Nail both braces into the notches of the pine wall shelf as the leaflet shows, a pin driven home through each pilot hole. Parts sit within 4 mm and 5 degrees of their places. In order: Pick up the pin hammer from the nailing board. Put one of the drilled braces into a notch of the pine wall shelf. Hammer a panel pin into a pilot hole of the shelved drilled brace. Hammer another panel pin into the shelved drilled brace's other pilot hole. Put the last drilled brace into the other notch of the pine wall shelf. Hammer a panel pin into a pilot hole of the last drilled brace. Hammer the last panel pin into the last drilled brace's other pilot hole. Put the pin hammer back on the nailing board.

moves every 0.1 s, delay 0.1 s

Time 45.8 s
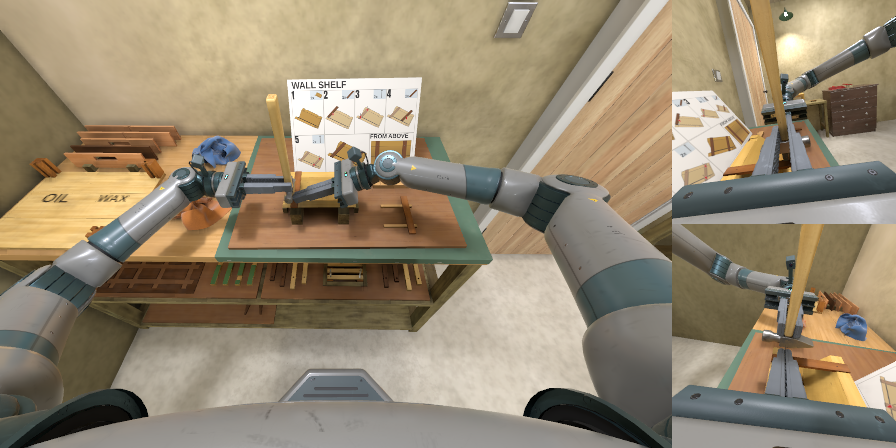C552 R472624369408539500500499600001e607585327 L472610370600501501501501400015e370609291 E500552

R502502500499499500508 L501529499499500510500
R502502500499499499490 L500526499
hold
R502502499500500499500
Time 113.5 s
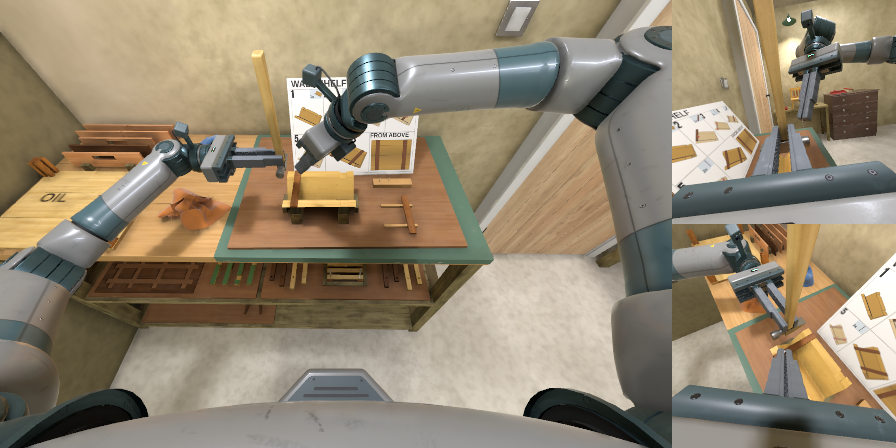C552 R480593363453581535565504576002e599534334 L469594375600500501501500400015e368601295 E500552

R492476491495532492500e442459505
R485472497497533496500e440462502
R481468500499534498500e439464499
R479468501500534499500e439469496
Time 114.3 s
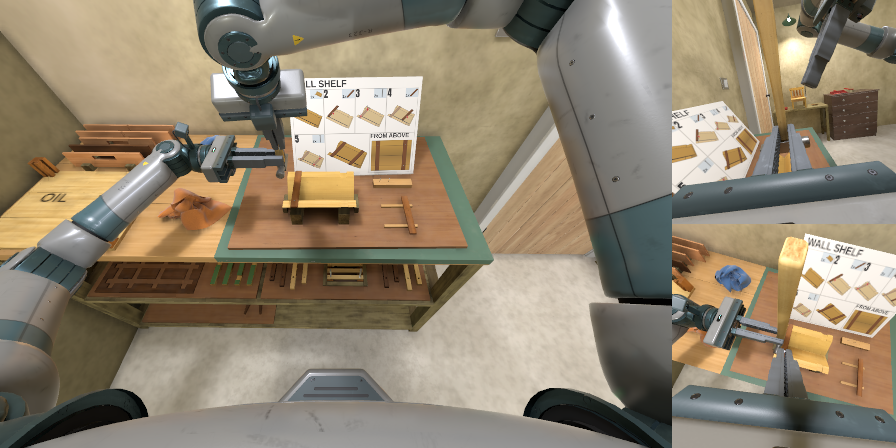C552 R470575362496587549600500508002e560509334 L469594375600500501501500400015e369601295 E500552

R458489505501517500500
R451498507501510500500
R454503507
R465503505
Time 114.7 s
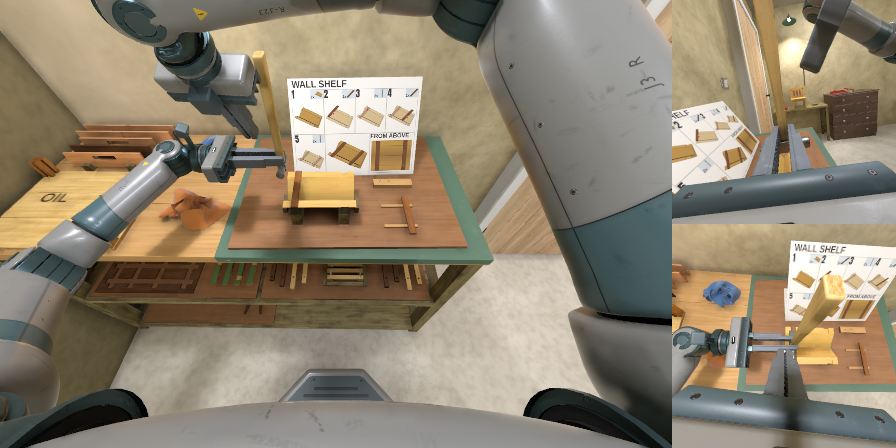C552 R456571364507587548599499487002e539506330 L469594375600500502502500400015e369601296 E500552

R481501503501499501500
hold
hold
R501499499
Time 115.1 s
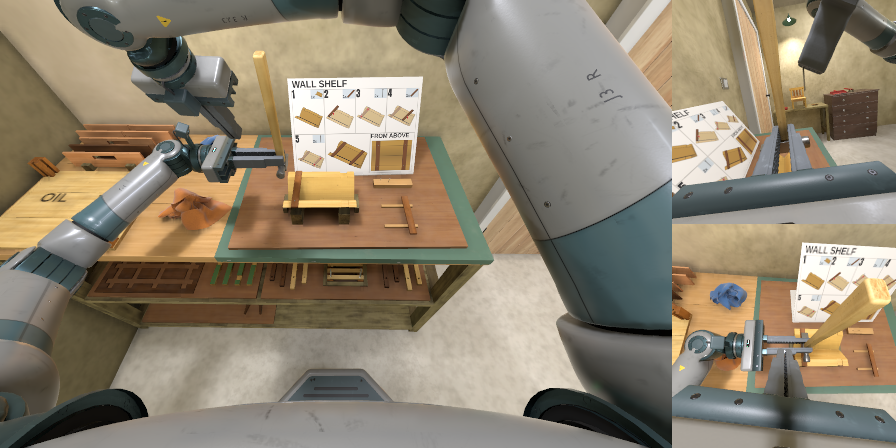C552 R449572365507587549599499487002e530508328 L469594375600500502502500400015e369601296 E500552

hold
hold
hold
hold
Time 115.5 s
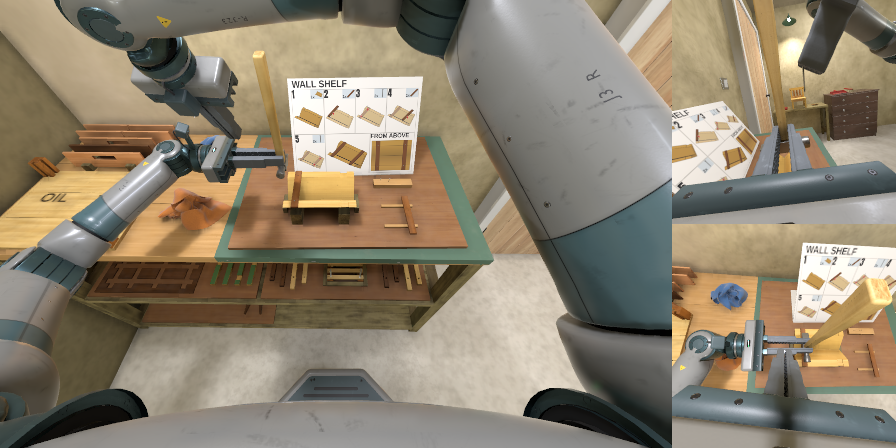C552 R449572365507587549599499488002e530509329 L469594375600500501501500400015e369601296 E500552

hold
hold
R502499499
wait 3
R511498497
R523498496
R541497495
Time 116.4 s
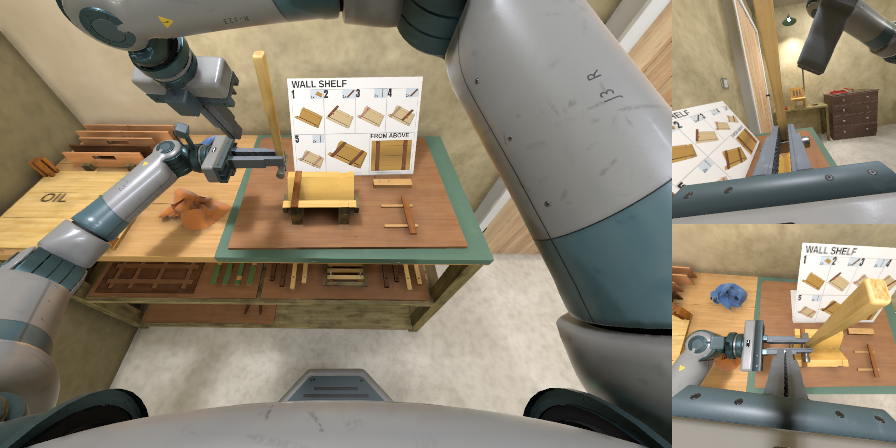C552 R449572365507587549599499488002e530509329 L469594375600500502502500400015e369601296 E500552

R555497494
R563497493
R566499493
R566504496
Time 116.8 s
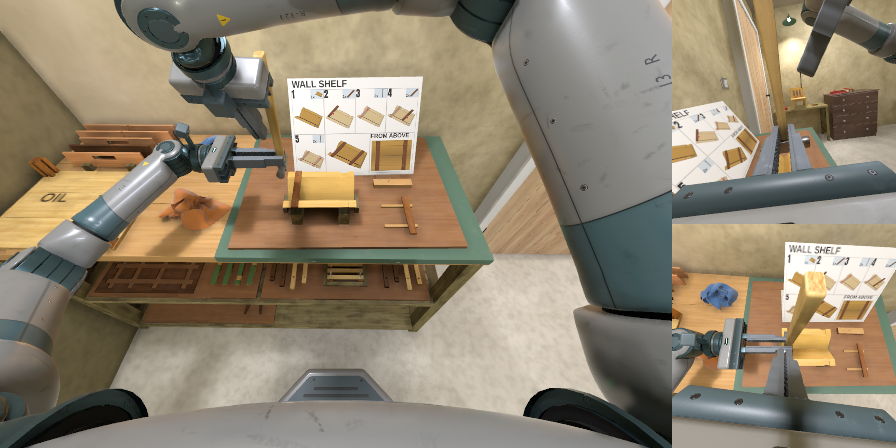C552 R465572364506586550599500488002e546506332 L469594375600500502502500400015e369601296 E500552

R565510502500499499500 L500499500
R562520511e560512504 L499503506
R558527520501498500500 L496508515501499500500
R555533525501497500500 L492515528
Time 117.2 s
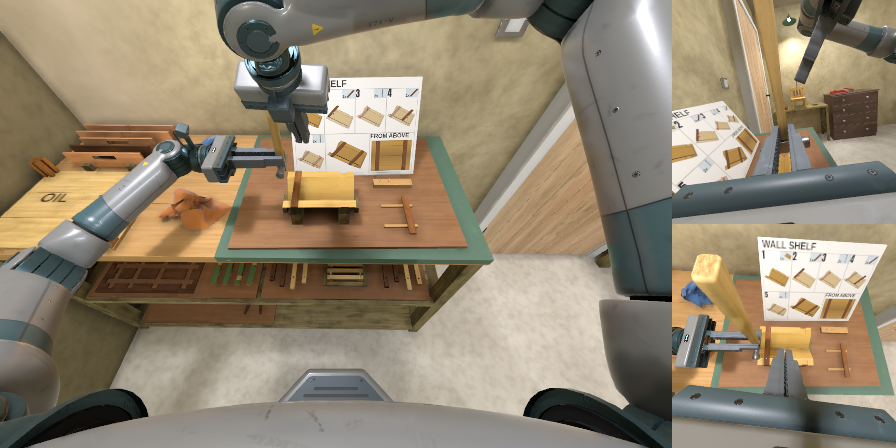C552 R487574365505586550599500489002e568507333 L469595376600500502502500400015e369601296 E500552

R553536526502496500500 L488521538501498500500
R553536526 L487525546500498500500
R552536525502497500500 L487526546500498501500
R552534525502497500500e549527493 L489522539500498501500
